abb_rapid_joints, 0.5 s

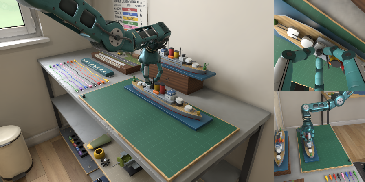R joints -10 44 46 40 -85 95, 592 163 96, 0 0 -100, 5 -100 0, 23, tips 0 -20 153, 17 10 152, -16 9 152. Torso joints 771. Base. Camera 57 -527 491, 49 74 -46, 82 -57 -5
MoveAbsJ [-10.1,43.8,46.0,39.8,-85.0,95.3], vmax, fine, tool0;
g_MoveTo 22.6;
Set_thumb [0.0,-20.4,152.7];
Set_index [16.9,9.8,152.1];
Set_middle [-16.3,9.4,152.2];
Set_torso [771.0];
Set_base [0.0,0.0,0.0];

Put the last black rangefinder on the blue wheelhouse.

MoveAbsJ [-11.2,42.9,51.7,39.6,-88.2,99.2], vmax, fine, tool0;
g_MoveTo 23.9;
Set_thumb [0.0,-19.9,152.7];
Set_index [16.9,9.7,152.1];
Set_middle [-17.1,9.5,152.2];
